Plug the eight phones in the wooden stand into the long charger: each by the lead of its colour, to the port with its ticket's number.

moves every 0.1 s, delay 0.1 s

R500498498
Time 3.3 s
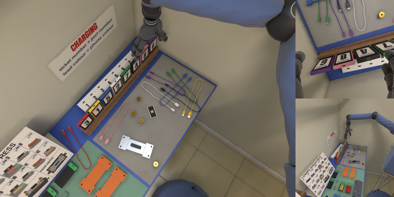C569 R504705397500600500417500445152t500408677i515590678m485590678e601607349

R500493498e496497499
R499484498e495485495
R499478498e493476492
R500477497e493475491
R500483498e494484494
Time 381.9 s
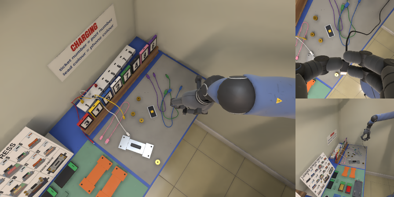C569 R541685316486598511599515495003t500485659i515507658m485516662e659588275

R515443527505484502500e514494487
R515443528506483502500e515510499
R515444530508482503500e514516505
R514446530509482503500e511514505
R511449527509482502500e505509505
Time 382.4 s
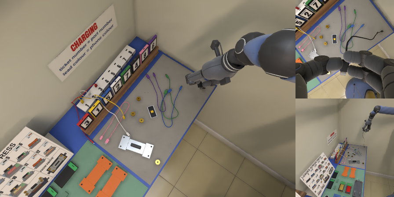C569 R549655332476596517594519529003t500485659i515507658m485516662e668590271

R506454524509482501500e498503504
R497463520508483499500e489494502
R487472516507485498500
R476483511505487497500e471480500
R470491507504488496500e464474497
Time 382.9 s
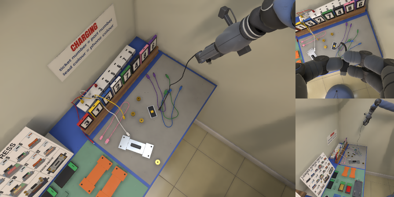C569 R546637343471594520581513557003t500485659i515507658m485516662e661584270

R467495504503488495500e460477500
R467496503503488495500
R466497504502488496500
R467496504502489496500
R471497503501490497500
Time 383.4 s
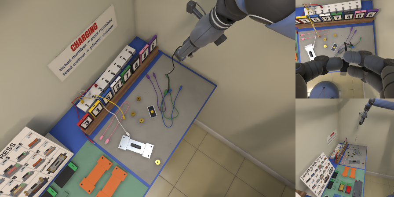C569 R529636346476596517567503574003t500485659i515507658m485516662e640573270

R477497502501492497500e468489499
R484497501501494498500e475487494
R490496499501496499500e483490494
R496497499e491497499
Re497502503
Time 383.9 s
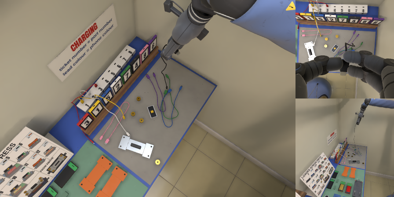C569 R520635347479596516559500581003t500485659i515507658m485516662e629567266

hold
hold
hold
hold
hold
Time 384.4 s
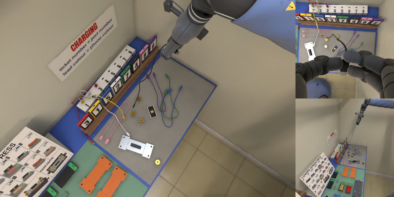C569 R520635347478596516559500581003t500485659i515507658m485516662e629567267

hold
hold
hold
hold
hold
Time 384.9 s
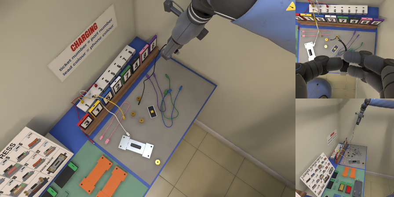C569 R520635347478596516559500581003t500485659i515507658m485516662e629567267

hold
hold
hold
hold
hold
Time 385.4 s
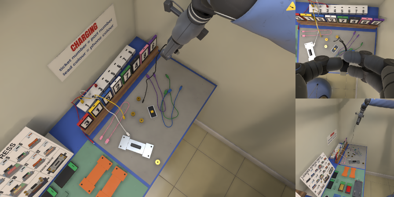C569 R520635347478596516559500581003t500485659i515507658m485516662e629567267

Rt500504498m500491495
hold
hold
hold
hold
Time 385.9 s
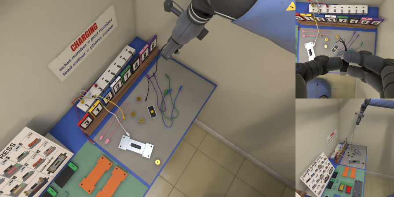C569 R520635347478596516559500581004t500485659i515507658m485515661e629567267

hold
hold
hold
hold
hold
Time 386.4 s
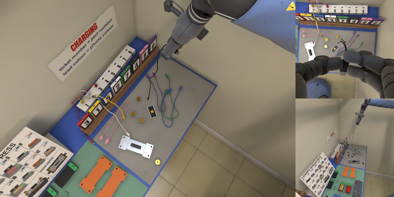C569 R520635347478596516559500581004t500485659i515507658m485515661e629567267

hold
hold
hold
hold
hold
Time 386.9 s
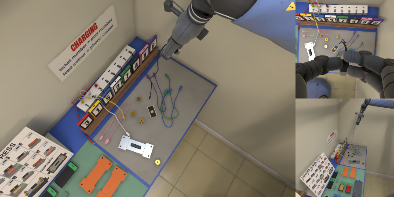C569 R520635347478596516559500581004t500485659i515507658m485515661e629567267

hold
hold
hold
hold
hold
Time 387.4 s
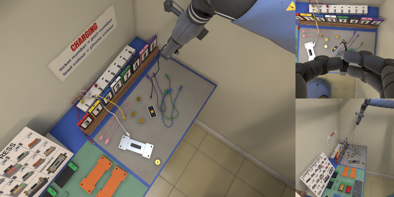C569 R520635347478596516559500581004t500485659i515507658m485515661e629567267

hold
hold
hold
hold
hold
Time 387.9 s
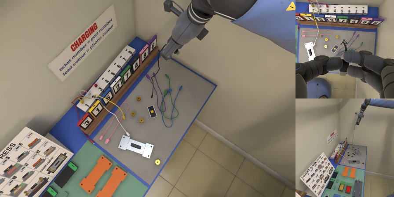C569 R520635347478596516559500581004t500485659i515507658m485515661e629567267

hold
hold
hold
hold
hold
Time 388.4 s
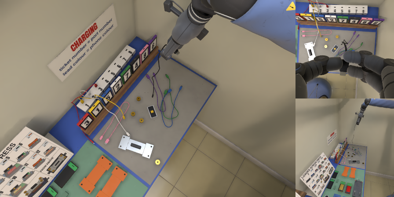C569 R520635347478596516559500581004t500485659i515507658m485515661e629567267

hold
hold
hold
hold
hold
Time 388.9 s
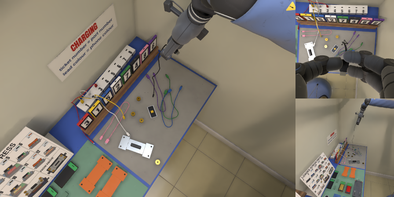C569 R520635347478596516559500581004t500485659i515507658m485515661e629567267

hold
hold
hold
hold
hold
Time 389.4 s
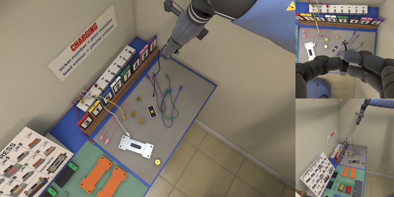C569 R520635347478596516559500581004t500485659i515507658m485515661e629567267

hold
hold
R506499500499504501500
R512500502498509502500
R521502504497517504500
R530503507495525505500t500506497m500492497
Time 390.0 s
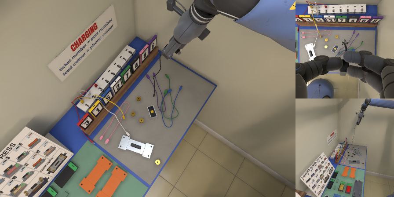C569 R523635348477596516567503575004t500485659i515507658m485515661e634570268

R539505510493533507500
R546507513491539509500
R550507513490543509500
R552507513490544509500e535516498
R550508511490543509500
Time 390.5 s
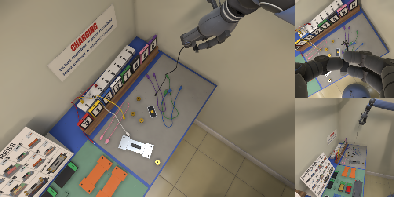C569 R546640355474595518596523514003t500485659i515507658m485516662e655581270

R548510509489541508500
R541516506490534505500e522527510
R536522504491527501500e516524510
R527527498493517497500
R519528493494509495500
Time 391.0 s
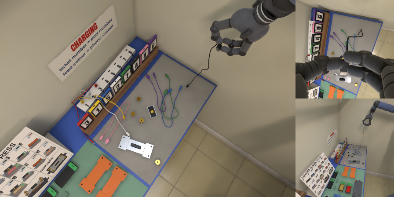C569 R570649359476595517581530450003t500485659i515507658m485516662e670592271

R512526490495504494500
R508522491496500494500e489496504
R504516493497499495500
R503509495498499496500
R501504497
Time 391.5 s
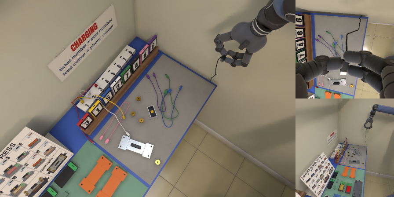C569 R576661355485598511581518444003t500486659i515507658m485516662e668592272

hold
hold
hold
hold
hold
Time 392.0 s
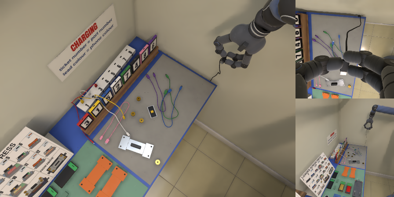C569 R576662355486599510582517445003t500486659i515507658m485516662e668592272

R498498498
R497498498
hold
hold
hold
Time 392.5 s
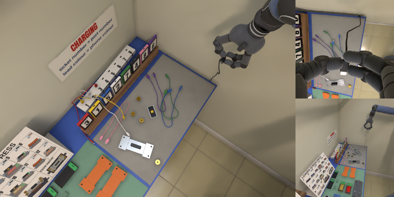C569 R575662355486599510582517445003t500486659i515507658m485516662e668592272

R499496499500500501500
R498494500501500503500
R497490502501500505500
R497487503501500506500
R496483504501500509500e509516507
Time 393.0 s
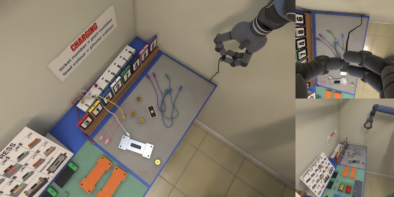C569 R575659356480597511580523445003t500486659i515507658m485516662e671593272

R495480505501499511500e512521508
R494480504501499511500m500491495e511520507
R493480503501500510500e509517506
R493480500501500508500e507515506
R493481498501500507500
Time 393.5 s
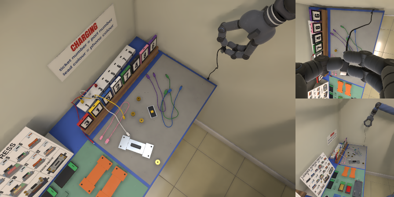C569 R571648359463592512575538446003t500485659i515507658m485516662e678602273

R493483497502500507500
R493484496501500506500
R493486493501499505500
R492490492501499504500e501510506
R492494491e501511506
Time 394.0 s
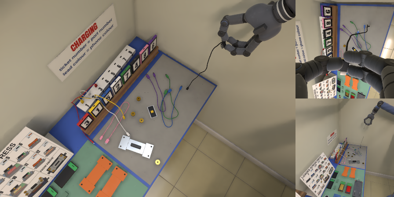C569 R568641357454587514571546447003t500485659i515507658m485516662e681606273

R492497489500500502500
R493500488
R493502488
R493501489
R494501491
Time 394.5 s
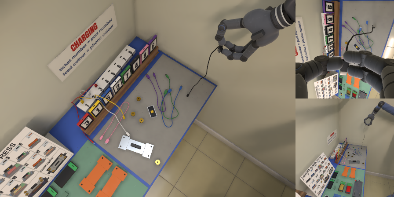C569 R564642352452587514570548447003t500485659i515507658m485516662e683609274

R496500493
R497500495
hold
hold
R499498498
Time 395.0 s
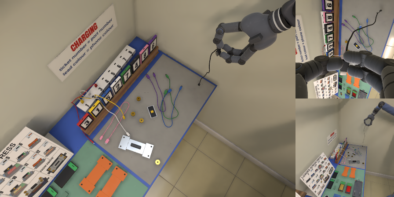C569 R563642350452587514571548447003t500485659i515507658m485516662e683610274

hold
hold
hold
hold
hold
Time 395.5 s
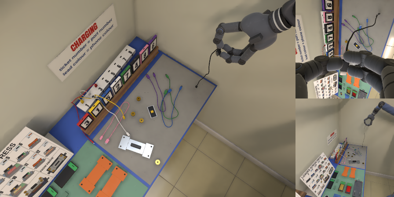C569 R563642350452587514571548447003t500485659i515507658m485516662e683610274

hold
hold
hold
hold
hold
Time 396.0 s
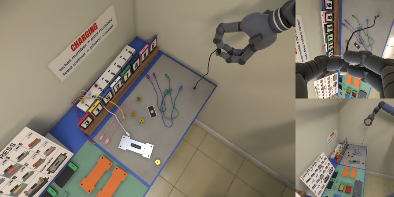C569 R563642350452587514571548447003t500485659i515507658m485516662e683610274

hold
hold
Rt500504498
R499499498
R499501497500500498500
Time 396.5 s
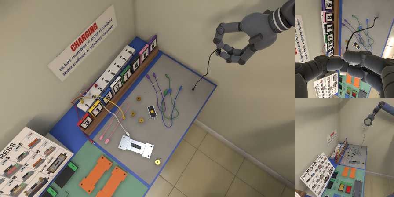C569 R563642350452587514571547447003t500485660i515507658m485515662e683610274

R500503497500500497500
R501508495499500495500
R503514494498500492500
R503519492498500489500
R503523491498500488500e480480501
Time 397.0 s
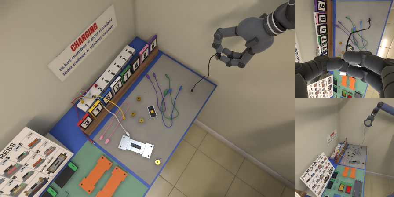C569 R565649348462592512575538446003t500485660i515507658m485515661e679605274

R500525488497501488500e479478500
R498527484497501488500e478479501
R492529480497501489500e476478500
R487530477497501490500e475478500
R484532473497501491500e474480501
